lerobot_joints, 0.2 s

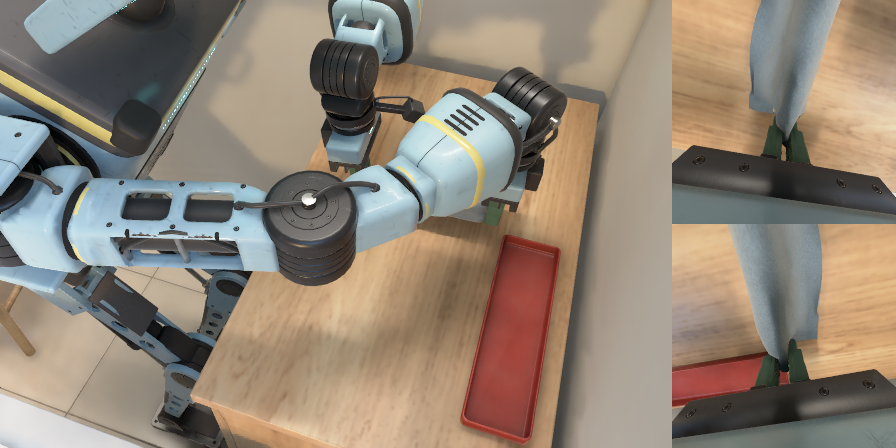R joints 120 -6 -85 50 87 -93 -124, 600 46 52, 0 0 -100, 2 100 0, 12. L joints 129 24 -95 123 -92 86 98, 399 53 53, 14 0 -99, -2 -100 0, 7. Torso joints 361. Base. Camera 538 -565 771, -17 58 -79, 96 27 -1
{"right_j1.pos": 120.1, "right_j2.pos": -5.6, "right_j3.pos": -85.2, "right_j4.pos": 50.0, "right_j5.pos": 86.8, "right_j6.pos": -93.3, "right_j7.pos": -123.5, "right_grip.pos": 11, "left_j1.pos": 128.6, "left_j2.pos": 24.2, "left_j3.pos": -94.8, "left_j4.pos": 123.2, "left_j5.pos": -92.3, "left_j6.pos": 85.8, "left_j7.pos": 97.9, "left_grip.pos": 6, "t1.pos": 360.9, "forward.pos": 0.0, "left.pos": 0.0, "turn_left.pos": 0.0}

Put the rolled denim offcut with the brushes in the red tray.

{"right_j1.pos": 121.4, "right_j2.pos": -5.1, "right_j3.pos": -86.2, "right_j4.pos": 50.8, "right_j5.pos": 88.6, "right_j6.pos": -93.5, "right_j7.pos": -122.2, "right_grip.pos": 8, "left_j1.pos": 129.3, "left_j2.pos": 24.5, "left_j3.pos": -93.9, "left_j4.pos": 123.3, "left_j5.pos": -91.0, "left_j6.pos": 86.3, "left_j7.pos": 96.7, "left_grip.pos": 5, "t1.pos": 363.3, "forward.pos": 0.0, "left.pos": 0.0, "turn_left.pos": 0.0}
